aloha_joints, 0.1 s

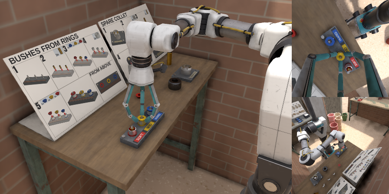R joints 93 19 -83 123 92 -96 -21, 436 66 48, 0 0 -100, -57 82 0, 26, tips 0 -19 199, 17 10 200, -16 10 200. Torso joints 283. Base. Camera 16 610 573, 50 -68 -54, -80 -60 0
[1.628, 0.335, -1.453, 2.149, 1.598, -1.679, -0.361, 0.15, 0.000, -0.019, 0.199, 0.017, 0.010, 0.200, -0.016, 0.010, 0.200, 0.283, 0.000, 0.000, 0.000]

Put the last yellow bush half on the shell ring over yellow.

[1.628, 0.335, -1.454, 2.149, 1.597, -1.679, -0.362, 0.06, 0.000, -0.020, 0.199, 0.016, 0.009, 0.199, -0.012, 0.007, 0.199, 0.283, 0.000, 0.000, 0.000]
